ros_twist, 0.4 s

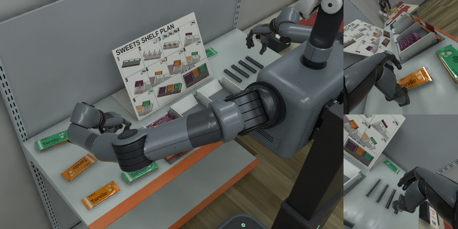R 468 -373 154, 0 0 -100, 100 0 0, 42, tips 17 17 124, 26 76 125, 6 76 125, -13 40 67. L 513 337 63, 0 -1 -100, -15 99 -1, 34, tips 17 -12 112, 27 -81 113, 6 -44 75, -13 -40 66. Base. Camera -307 838 1194, 50 -47 -73, -66 -75 3

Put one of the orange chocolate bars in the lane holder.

right_twist: {linear: {x: 0.000, y: 0.000, z: 0.000}, angular: {x: 0.00, y: 0.00, z: 0.00}}
right_gripper: {position: 0.042}
right_thumb: {thumb_x: 0.000, thumb_y: 0.000, thumb_z: 0.000}
right_index: {index_x: 0.000, index_y: 0.000, index_z: 0.000}
right_middle: {middle_x: 0.000, middle_y: 0.000, middle_z: 0.000}
right_ring: {ring_x: 0.000, ring_y: 0.000, ring_z: 0.000}
left_twist: {linear: {x: -0.002, y: -0.002, z: -0.061}, angular: {x: 0.02, y: 0.00, z: -0.02}}
left_gripper: {position: 0.034}
left_thumb: {thumb_x: 0.000, thumb_y: 0.000, thumb_z: 0.000}
left_index: {index_x: 0.000, index_y: 0.000, index_z: 0.000}
left_middle: {middle_x: 0.000, middle_y: 0.000, middle_z: 0.000}
left_ring: {ring_x: 0.000, ring_y: 0.000, ring_z: 0.000}
cmd_vel: {linear: {x: 0.000, y: 0.000}, angular: {z: 0.000}}
